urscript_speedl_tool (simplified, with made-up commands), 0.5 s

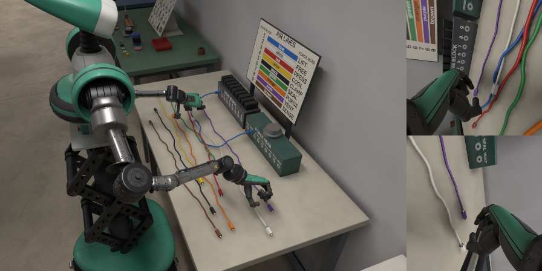R 213 927 794, 35 76 -55, 84 1 55, 11, tips 18 29 106, 18 65 108, 7 43 74, -10 40 66, -21 39 60. L -49 934 1438, -4 79 61, -100 2 -8, 11, tips 17 -29 107, 17 -66 108, 7 -43 74, -10 -40 66, -22 -39 60. Base. Camera 982, 0 61 79, 100 0 0

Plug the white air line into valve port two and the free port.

right: speedl(in_tool([-0.073, -0.056, 0.095, 0.22, 0.32, 0.31]), a=5)
right: rq_move(226)
right: set_thumb([0.000, 0.000, 0.000])
right: set_index([0.000, 0.000, 0.000])
right: set_middle([0.000, 0.000, 0.000])
right: set_ring([0.000, 0.000, 0.000])
right: set_little([0.000, 0.000, 0.000])
left: speedl(in_tool([0.056, 0.032, -0.023, -0.26, 0.25, -0.38]), a=5)
left: rq_move(226)
left: set_thumb([0.000, 0.000, 0.000])
left: set_index([0.000, 0.000, 0.000])
left: set_middle([0.000, 0.000, 0.000])
left: set_ring([0.000, 0.000, 0.000])
left: set_little([0.000, 0.000, 0.000])
set_base([0.000, 0.000, 0.000])
